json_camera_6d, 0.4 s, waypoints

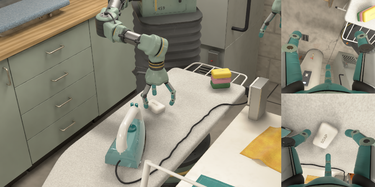R 67 26 1643, 4 85 52, 77 -36 53, 100, tips 0 -58 146, 50 29 147, -50 29 147. L 573 -251 1668, 4 85 52, -99 12 -12, 142, tips 0 82 147, 71 -41 147, -71 -41 147. Camera 1799, -4 -85 -52
{"right": {"position": [0.067, 0.026, 1.643], "rotation": [-0.637, -0.380, 0.671, 0.770, -0.360, 0.527], "gripper": 0.100, "thumb": [0.000, -0.058, 0.146], "index": [0.050, 0.029, 0.147], "middle": [-0.050, 0.029, 0.147]}, "left": {"position": [0.573, -0.251, 1.668], "rotation": [0.167, 0.508, -0.845, -0.985, 0.120, -0.123], "gripper": 0.142, "thumb": [0.000, 0.082, 0.147], "index": [0.071, -0.041, 0.147], "middle": [-0.071, -0.041, 0.147]}}

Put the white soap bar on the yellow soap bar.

{"right": {"position": [0.068, 0.045, 1.654], "rotation": [-0.637, -0.378, 0.672, 0.770, -0.359, 0.527], "gripper": 0.073, "thumb": [0.000, -0.043, 0.146], "index": [0.038, 0.022, 0.147], "middle": [-0.038, 0.022, 0.147]}, "left": {"position": [0.573, -0.251, 1.668], "rotation": [0.167, 0.508, -0.845, -0.985, 0.120, -0.123], "gripper": 0.142, "thumb": [0.000, 0.082, 0.147], "index": [0.071, -0.041, 0.147], "middle": [-0.071, -0.041, 0.147]}}
